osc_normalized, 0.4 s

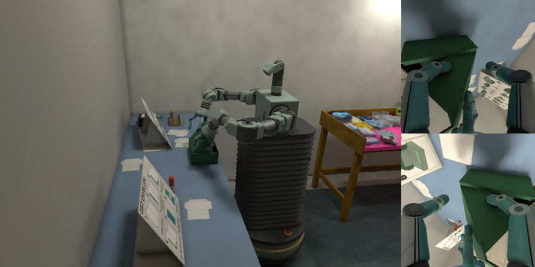R 498 -126 143, 39 38 -84, -84 53 -16, 81, tips 0 -49 147, 42 25 147, -41 25 147. L 501 87 143, 40 -38 -83, 84 52 17, 76, tips 0 46 147, 39 -23 147, -40 -23 146. Base. Camera 710 1680 896, -12 -91 -40, -99 13 0

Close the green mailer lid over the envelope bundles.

[-0.120, -0.109, 0.251, -0.214, 0.518, -0.370, -0.20, 0.000, 0.009, 0.000, -0.005, -0.003, -0.006, -0.008, -0.003, 0.000, -0.001, -0.002, 0.001, 0.000, 0.000, 0.000, -0.05, 0.000, 0.000, 0.000, 0.000, 0.000, 0.000, 0.000, 0.000, 0.000, 0.000, 0.000, 0.000]
